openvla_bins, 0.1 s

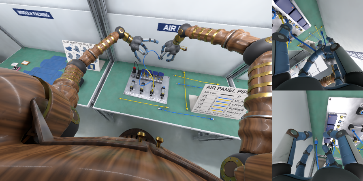R 281 -329 894, -17 28 95, -84 46 -28, 58, tips 0 -39 179, 38 0 179, 0 39 179, -38 0 179. L 106 -352 845, 82 34 46, 3 -83 55, 0, tips 0 6 163, 115 0 177, -1 -11 164, -116 0 177. Base. Camera 872, 0 -50 -87

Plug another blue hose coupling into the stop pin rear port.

128 128 128 128 128 128 76 128 128 128 128 128 128 128 128 128 128 128 128 128 128 128 128 128 128 0 128 128 128 128 128 128 128 128 128 128 128 128 128 128 128
